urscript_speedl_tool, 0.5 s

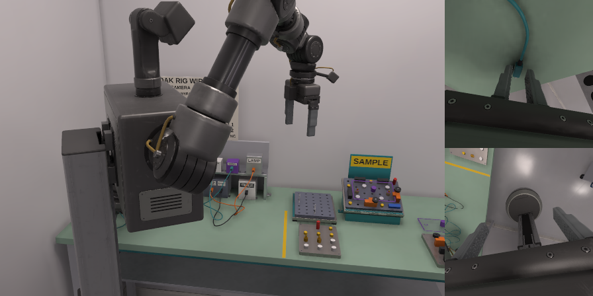R 213 324 1106, 0 100 0, 34 0 -94, 110. L -457 856 1484, -25 95 -19, 59 0 -81, 23. Base. Camera 883, 0 33 94, 100 0 0

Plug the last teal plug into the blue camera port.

speedl(in_tool([0.000, 0.000, 0.000, 0.00, 0.00, 0.00]), a=5) # right
rq_move(0) # right
speedl(in_tool([0.004, 0.001, 0.017, 0.00, 0.00, 0.00]), a=5) # left
rq_move(202) # left
set_base([0.000, 0.000, 0.000])
